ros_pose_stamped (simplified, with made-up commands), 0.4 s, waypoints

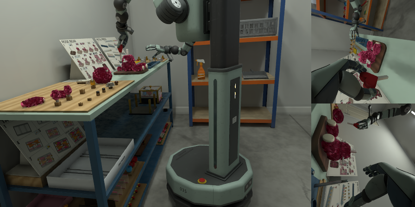R 631 -195 899, 81 46 -38, -10 73 67, 81, tips 13 -11 103, 18 89 104, 3 90 105, -11 90 102. L 480 205 982, 43 22 -88, -45 89 1, 48, tips 12 -9 104, 20 -68 105, 5 -73 105, -8 -36 47. Base. Camera -676 1108 1026, 67 -68 -28, -72 -69 -7
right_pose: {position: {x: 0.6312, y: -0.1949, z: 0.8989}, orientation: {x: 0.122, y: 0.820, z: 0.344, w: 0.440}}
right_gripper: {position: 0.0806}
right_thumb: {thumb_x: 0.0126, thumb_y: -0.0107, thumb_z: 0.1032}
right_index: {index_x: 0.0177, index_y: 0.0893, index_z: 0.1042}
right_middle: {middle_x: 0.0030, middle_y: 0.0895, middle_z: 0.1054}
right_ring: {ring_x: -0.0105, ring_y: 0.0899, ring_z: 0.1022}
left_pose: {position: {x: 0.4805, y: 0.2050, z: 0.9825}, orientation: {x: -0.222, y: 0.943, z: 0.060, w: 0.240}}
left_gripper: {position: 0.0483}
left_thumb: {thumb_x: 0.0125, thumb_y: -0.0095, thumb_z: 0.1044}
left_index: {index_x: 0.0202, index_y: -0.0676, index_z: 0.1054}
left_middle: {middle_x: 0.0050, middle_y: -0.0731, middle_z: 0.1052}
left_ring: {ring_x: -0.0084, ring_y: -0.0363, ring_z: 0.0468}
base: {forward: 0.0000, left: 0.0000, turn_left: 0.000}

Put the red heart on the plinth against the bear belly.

right_pose: {position: {x: 0.6313, y: -0.1951, z: 0.8989}, orientation: {x: 0.122, y: 0.820, z: 0.344, w: 0.441}}
right_thumb: {thumb_x: 0.0125, thumb_y: -0.0102, thumb_z: 0.1033}
right_index: {index_x: 0.0178, index_y: 0.0890, index_z: 0.1043}
right_middle: {middle_x: 0.0029, middle_y: 0.0897, middle_z: 0.1054}
right_ring: {ring_x: -0.0106, ring_y: 0.0899, ring_z: 0.1022}
left_pose: {position: {x: 0.5274, y: 0.0632, z: 0.9616}, orientation: {x: -0.212, y: 0.946, z: 0.057, w: 0.239}}
left_gripper: {position: 0.0334}
left_thumb: {thumb_x: 0.0134, thumb_y: -0.0275, thumb_z: 0.1023}
left_index: {index_x: 0.0194, index_y: -0.0628, index_z: 0.1050}
left_middle: {middle_x: 0.0052, middle_y: -0.0609, middle_z: 0.1032}
left_ring: {ring_x: -0.0083, ring_y: -0.0364, ring_z: 0.0468}
base: {forward: 0.0000, left: -0.0001, turn_left: 0.000}
